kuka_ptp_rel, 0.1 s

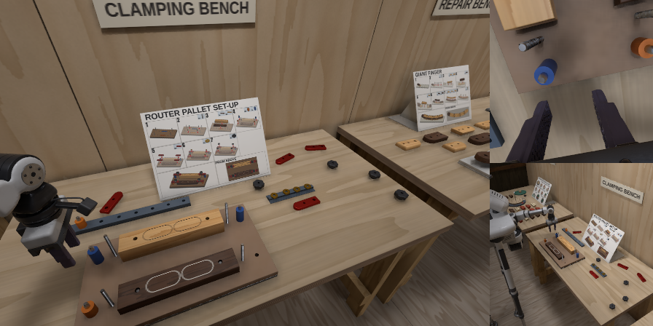R joints -81 95 82 103 83 96 65, 672 243 114, 0 0 -100, -100 -4 0, 44. Torso joints 554. Base. Head -18 36. Camera 253 -28 582, 77 -26 -58, -32 -95 0

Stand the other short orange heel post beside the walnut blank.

PTP_REL {A1 3.02, A2 -0.07, A3 0.80, A4 -4.95, A5 0.65, A6 -0.29, A7 2.01}
